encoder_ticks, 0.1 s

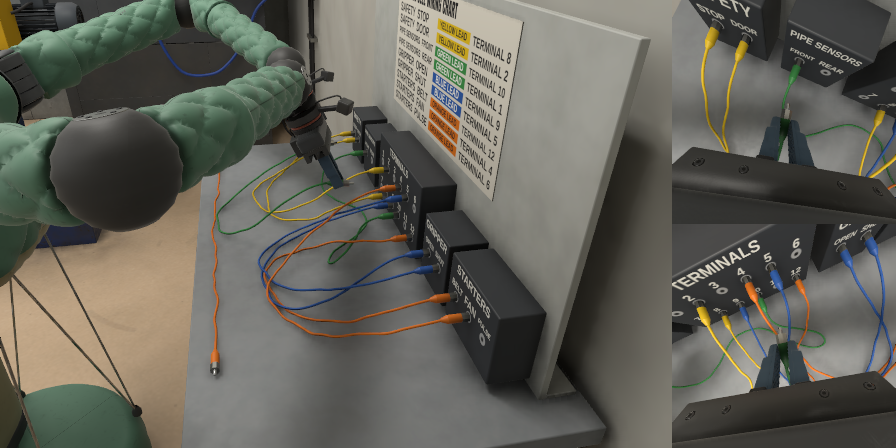R joints 105 32 -101 109 -105 81 -94, 798 -33 151, 43 -6 -90, -11 -99 1, 13. L joints 109 51 -110 115 -107 76 -98, 791 255 120, 41 12 -90, 28 -96 0, 13. Torso joints 580. Base. Camera 716 -966 600, 7 86 -51, 100 -9 0
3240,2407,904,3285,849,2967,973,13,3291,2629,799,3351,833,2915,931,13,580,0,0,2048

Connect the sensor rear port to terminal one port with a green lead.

3230,2376,917,3233,856,2931,882,0,3269,2594,810,3301,836,2866,839,0,580,0,0,2048
